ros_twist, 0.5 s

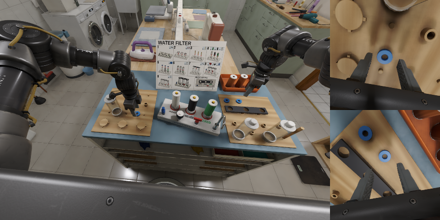R 655 -422 982, 0 0 -100, 91 -42 0, 46. L 506 205 926, 0 0 -100, 100 -1 0, 50. Camera 124 6 1466, 59 5 -80, 9 -100 0

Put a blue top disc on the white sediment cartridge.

right_twist: {linear: {x: 0.000, y: 0.000, z: 0.000}, angular: {x: 0.00, y: 0.00, z: 0.00}}
right_gripper: {position: 0.046}
left_twist: {linear: {x: -0.002, y: 0.000, z: -0.041}, angular: {x: 0.00, y: -0.01, z: 0.00}}
left_gripper: {position: 0.044}
